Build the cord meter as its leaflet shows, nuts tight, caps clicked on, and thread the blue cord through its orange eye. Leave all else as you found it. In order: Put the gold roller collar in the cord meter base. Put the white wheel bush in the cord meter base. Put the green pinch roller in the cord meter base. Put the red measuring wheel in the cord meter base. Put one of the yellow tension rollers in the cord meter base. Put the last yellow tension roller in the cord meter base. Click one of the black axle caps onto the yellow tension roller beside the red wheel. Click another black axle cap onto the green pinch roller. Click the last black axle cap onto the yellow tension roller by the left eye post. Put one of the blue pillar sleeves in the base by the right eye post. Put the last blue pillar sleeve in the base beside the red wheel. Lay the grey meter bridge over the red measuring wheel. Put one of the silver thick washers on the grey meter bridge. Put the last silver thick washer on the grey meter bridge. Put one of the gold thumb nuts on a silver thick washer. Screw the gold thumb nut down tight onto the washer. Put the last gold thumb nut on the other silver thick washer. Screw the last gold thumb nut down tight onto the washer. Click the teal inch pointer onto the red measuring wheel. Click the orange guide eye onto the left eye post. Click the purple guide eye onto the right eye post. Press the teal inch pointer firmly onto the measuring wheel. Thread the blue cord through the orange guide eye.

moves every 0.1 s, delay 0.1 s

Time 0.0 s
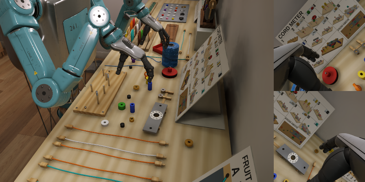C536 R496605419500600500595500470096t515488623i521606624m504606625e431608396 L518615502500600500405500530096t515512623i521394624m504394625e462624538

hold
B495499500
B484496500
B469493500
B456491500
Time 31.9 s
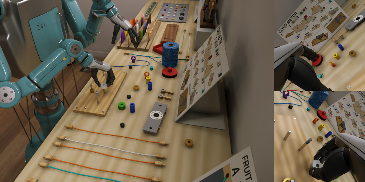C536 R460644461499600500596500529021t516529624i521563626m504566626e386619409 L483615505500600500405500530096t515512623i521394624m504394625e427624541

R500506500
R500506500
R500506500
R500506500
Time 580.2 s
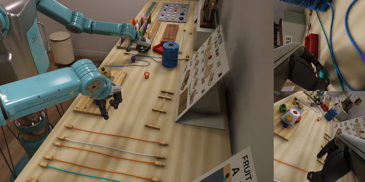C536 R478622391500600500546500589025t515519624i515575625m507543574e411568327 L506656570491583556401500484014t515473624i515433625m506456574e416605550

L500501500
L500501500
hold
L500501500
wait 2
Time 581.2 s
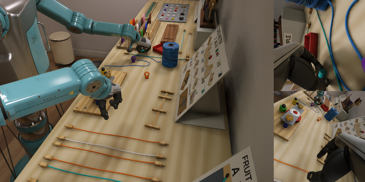C536 R478622391500600500546500589025t515519624i515575625m507543574e411568327 L506657569488583555402500479014t515473624i515433625m506456574e417605549

L500500500500496500500
hold
L500500500
Lt500498500i500503500
Lt500496500i500505500
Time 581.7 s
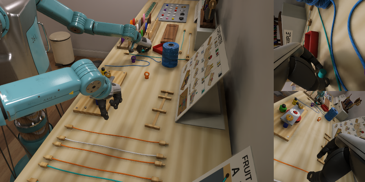C536 R478622391500600500546500589025t515519624i515575625m507543574e411568327 L506657569486583555403500474014t515473624i515433625m506456574e418605547

Lt500496500i500505500
Lt500496500i500506500
Lt500496500i500506500
Lt500496500i500504500
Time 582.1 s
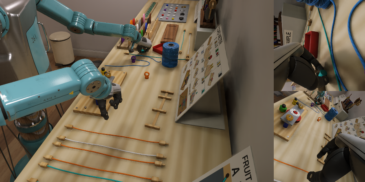C536 R478622391500600500546500589025t515519624i515575625m507543574e411568327 L506657569486583555403500474007t515469624i515438626m506456574e418605547

Lt501497499i501504498
Lt501495498i501506497m500500497
Lt501497499i501504498
Lm500500497
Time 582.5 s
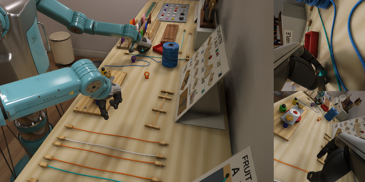C536 R478622391500600500546500589025t515519624i515575625m507543574e411568327 L506657569486583555403500474006t515469624i516440625m506456573e418605547

Lm500500497
Lm500500497
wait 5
L500499500
L500498499
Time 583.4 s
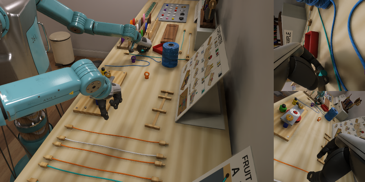C536 R478622391500600500546500589025t515519624i515575625m507543574e411568327 L506657569486582555403500474006t515469624i516440625m507456568e418605547

L500497499
L500496498
L500495498
L500494497
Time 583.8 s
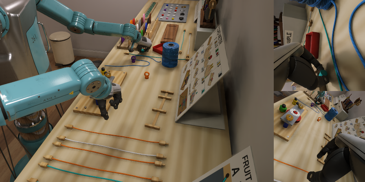C536 R478622391500600500546500589025t515519624i515575625m507543574e411568327 L506656569486583555403500474006t515469624i516440625m507456568e418605547

L500494496
L500495496
L499496497
L500496497
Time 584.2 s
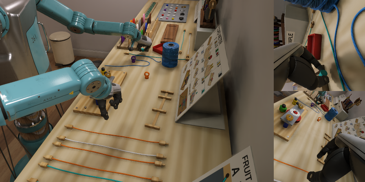C536 R478622391500600500546500589025t515519624i515575625m507543574e411568327 L506653567486583555403500474006t515469624i516440625m507456568e418605547

L500497498
L500498498
hold
hold
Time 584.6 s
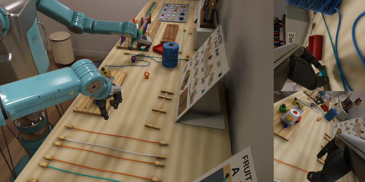C536 R478622391500600500546500589025t515519624i515575625m507543574e411568327 L506652566486583555403500474006t515469624i516440625m507456568e418605547

hold
L500496498
L500491496
L501486494499500500500
L502484491498500500500
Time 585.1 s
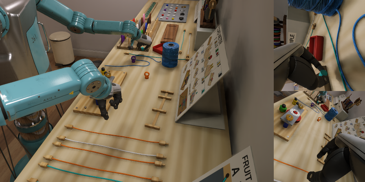C536 R478622391500600500546500589025t515519624i515575625m507543574e411568327 L506650565486583555403500475006t515469624i516440625m507456568e418604547

L503483486497500499500
L502484482497500499500
L502486479496500499500
L502489477495501499500
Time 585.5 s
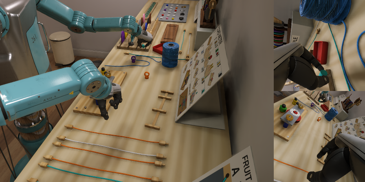C536 R478622391500600500546500589025t515519624i515575625m507543574e411568327 L507643560487585552403500475006t515469624i516440625m507456568e419604547

L501491476494501499500
L500493476494500499500
L500494475493500499500
L498495475492501499500
